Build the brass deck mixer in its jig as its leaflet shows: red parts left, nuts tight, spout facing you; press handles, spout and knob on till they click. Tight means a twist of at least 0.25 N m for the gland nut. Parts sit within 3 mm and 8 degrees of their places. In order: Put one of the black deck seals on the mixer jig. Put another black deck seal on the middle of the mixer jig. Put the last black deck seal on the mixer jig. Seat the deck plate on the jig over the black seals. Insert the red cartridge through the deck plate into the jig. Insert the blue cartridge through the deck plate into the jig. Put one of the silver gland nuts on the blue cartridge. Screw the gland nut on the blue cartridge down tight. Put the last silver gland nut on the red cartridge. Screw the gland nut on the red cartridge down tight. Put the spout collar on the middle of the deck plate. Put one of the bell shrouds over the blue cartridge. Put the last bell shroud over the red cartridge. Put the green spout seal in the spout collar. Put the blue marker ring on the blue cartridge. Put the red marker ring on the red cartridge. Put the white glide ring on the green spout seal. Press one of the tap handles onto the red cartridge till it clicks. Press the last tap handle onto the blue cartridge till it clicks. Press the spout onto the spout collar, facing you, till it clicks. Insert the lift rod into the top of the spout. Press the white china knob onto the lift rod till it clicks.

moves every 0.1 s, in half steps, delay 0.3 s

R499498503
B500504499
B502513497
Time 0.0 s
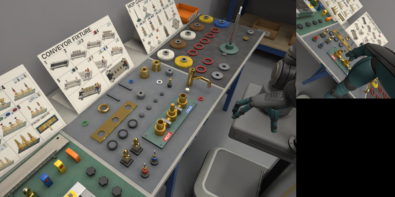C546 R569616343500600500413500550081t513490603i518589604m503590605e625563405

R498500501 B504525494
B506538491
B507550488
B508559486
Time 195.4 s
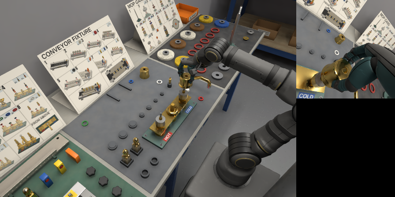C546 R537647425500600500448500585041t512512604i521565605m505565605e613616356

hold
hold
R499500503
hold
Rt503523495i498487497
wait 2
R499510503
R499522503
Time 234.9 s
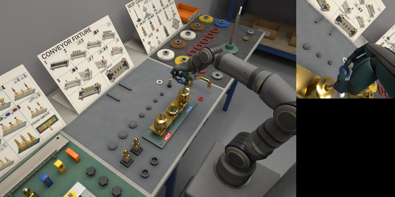C546 R534657427499600501431499572011t515522591i515555592m505537556e598612344

hold
hold
R498504501
R498508501
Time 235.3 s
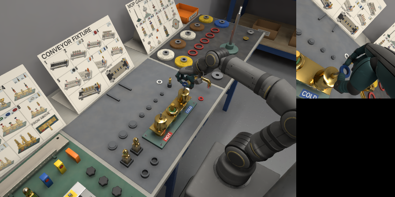C546 R537657425500600500431500572011t515522591i515555592m505537556e600613342

R498512501
R501516502
R501518502
R501520502498500501500
R499516503494500507500
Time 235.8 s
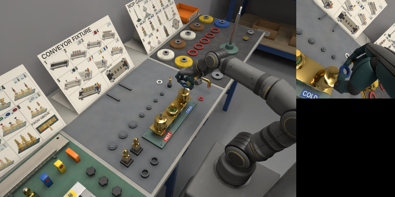C546 R537659425500600500431500572011t515522591i515555592m505537556e600613342

R499514503488500512500
R500512504479500521500
R502514504472500526500
R502516504471500529500
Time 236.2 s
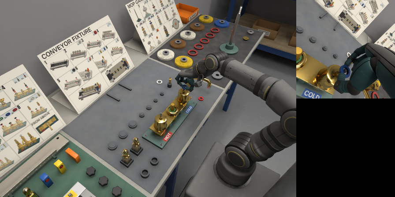C546 R537662425497600498431500572011t515522591i515555592m505537556e600613343

R502518504475500527500t499501500
R502522504482500519500i500497499m500500501
R501524502490500511500
Rt500501499
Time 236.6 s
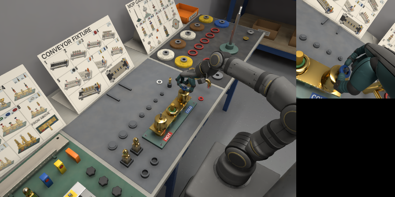C546 R537664424483597484431500572011t515522591i515555592m505537556e601613346

hold
hold
hold
hold
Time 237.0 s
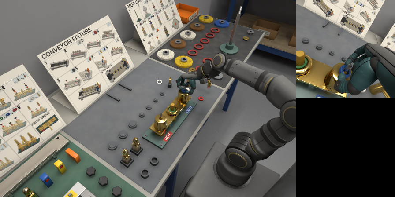C546 R537667424478596480431500572011t514522591i515555592m505537557e602612348

hold
Rt500501500i500499500
Rt500499500i500501500
Rt500498500
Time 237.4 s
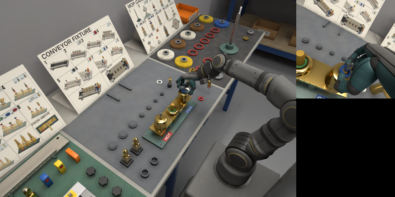C546 R536667424478596480431500572011t514522591i515555592m505537557e602612348

Rt500497500i500502500
Rt500497500i500503500
Rt499496500i499506500m500500501
Ri499504500m500500503
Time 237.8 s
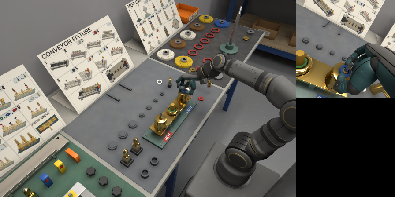C546 R537667424478596480431500572014t515520591i514556592m505537557e602612348

Rt499499500m500500504
Rm500500504
Rm500500503
hold
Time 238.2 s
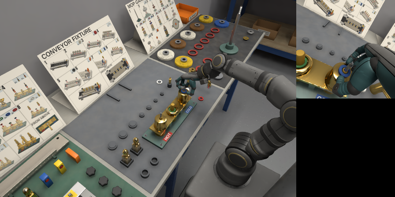C546 R537667424478596480431500572020t514517591i514561592m505537559e602612348

hold
R499476503t500498500i500502500
R502454504
R513446509503504496500
R530460517505508491500
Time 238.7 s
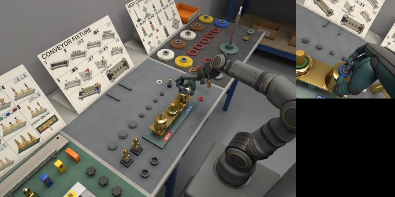C546 R537666424478596480431500572020t514517591i514562592m505537562e602612348

R554494530510514484500
R572528541517518479500
R578562545518520476500
R578588543518520478500
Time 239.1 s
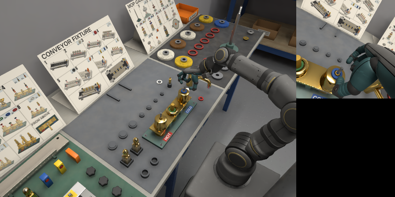C546 R540660426481597483433500575022t514515591i514563592m505537562e602613346

R570604540515518480500
R563610537514516482500
R556602531512514483500
R545586525511512486500
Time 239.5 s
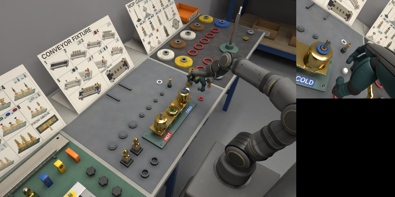C546 R553671433491599493442500581022t514515591i514563592m505537562e601613344

R530558517
hold
R506512504503502496500
hold
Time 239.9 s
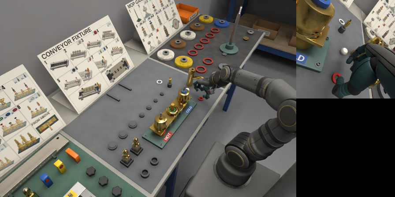C546 R561686438498600499447500585022t514515591i514563592m505537562e598612347

hold
hold
R498512501
R498526501
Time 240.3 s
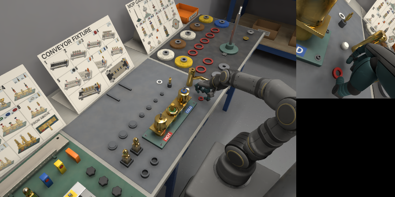C546 R562687438500600500448500585022t514515591i514563592m505537562e598612347

R498536501
R498538501
R498530501
hold
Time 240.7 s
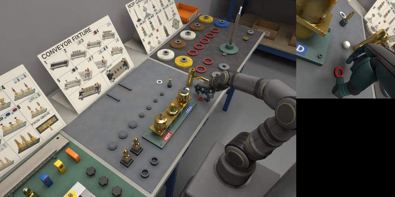C546 R562690438500600500448500585022t514515591i514563592m505537562e598611348

hold
Rt500503500i500497500
Rt500505500i500495500
hold
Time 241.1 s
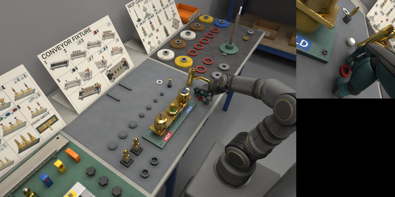C546 R561693438500600501448499586022t514515591i514563591m505537562e597611350

Ri501495500
Rt501503500i501495501
hold
Ri500495501
Rt500503500i500495500
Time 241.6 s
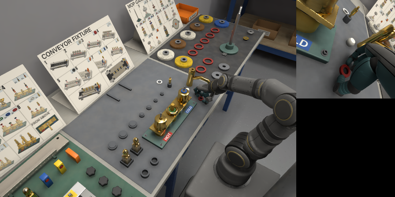C546 R562694438500600501448499586016t514519591i514558591m505537562e597611350

Rt500502500i500497500
Rt500501499i501498499
Ri501497499m500500498
Rt500502499i501496499m500500497
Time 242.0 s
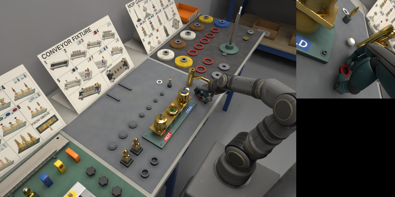C546 R561693438500600501448499586012t514521591i514555592m505537562e597611350

Rt500503499
Rm500500497
Rm500500497
hold
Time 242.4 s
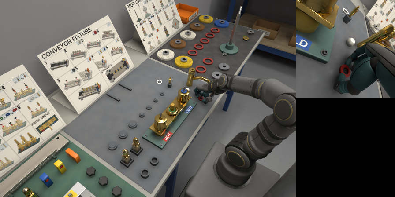C546 R561694438500600501448499586012t514522590i515555591m505537560e597611350

hold
R500500500
R500496500
R500492500
R500484500
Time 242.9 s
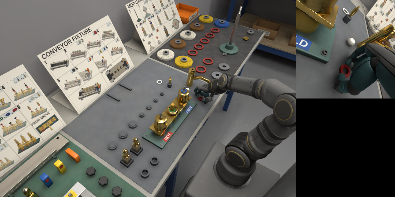C546 R562693438500600501448499586011t514522590i515555591m505537557e597611350

R497472499
R494456496
R482436491498498501500
R472418482498496501500
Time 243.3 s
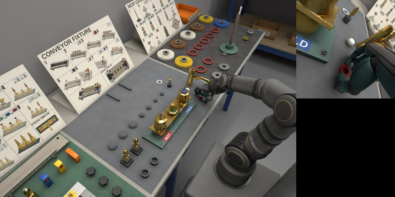C546 R562692438500600500448500585011t514522590i515555592m505537557e597611349

R459400473498494501500
R451388466500494500500
R447380463499494498500
R447382463500494500500
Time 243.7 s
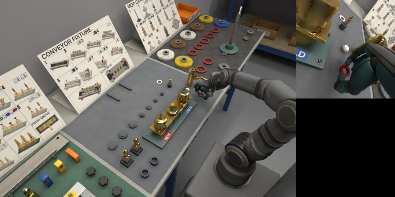C546 R559682436500600500447500585011t514522590i515555592m505537557e599612344

R449396466500494500500
R452416467498494501500
R446444464498492501500
R438468456498490501500
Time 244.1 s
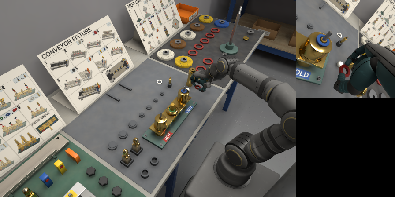C546 R551664431500600500444500583011t514522590i515555592m505537557e600614339

R420486442500488500500
R407494429500488500500
R400500414500486500500
R402502402498486501500
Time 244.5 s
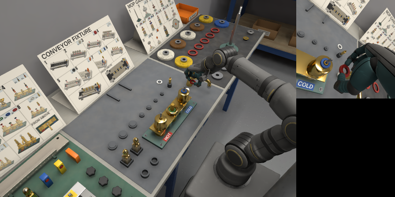C546 R542655425500600500441500581011t514522590i515555592m505537557e600614338

R406504394498484501500
R414504388498484501500
R422508391500486500500
R433512399500486500500
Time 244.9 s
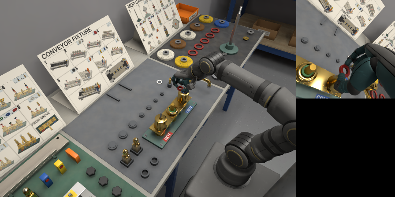C546 R527655411500600500435500576011t514522590i515555592m505537557e600615336

R445514420
R459514440498492501500
R474510464
R487504482498496501500
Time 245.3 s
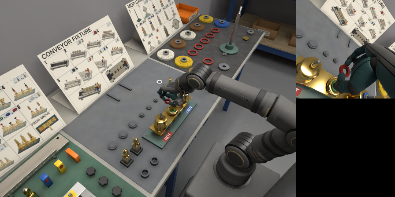C546 R515656395500600500430500571011t514522590i515555592m505537557e600616335

R495502494
hold
hold
hold
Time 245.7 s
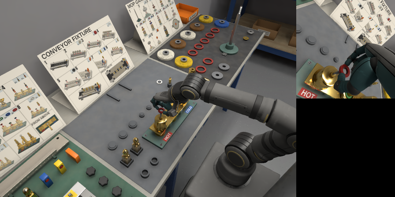C546 R511658388500600500428500569011t514522590i515555592m505537557e600615335

R499502503
R500506504
R500512504
R499516503
R499518503
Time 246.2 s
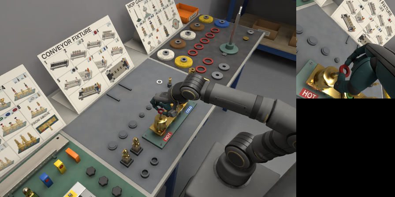C546 R511658388500600500428500569011t514522590i515555592m505537557e600615335

R501520502
R501516502494500505500
R501514502488500512500
R500512504479500521500
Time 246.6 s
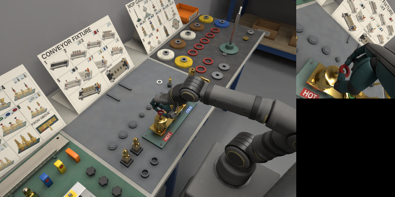C546 R511661388500600500428500569011t514522590i515555592m505537557e600615335

R503514505472500526500
R503514505471500527500
R502518504472500524500
R502522504480500518500
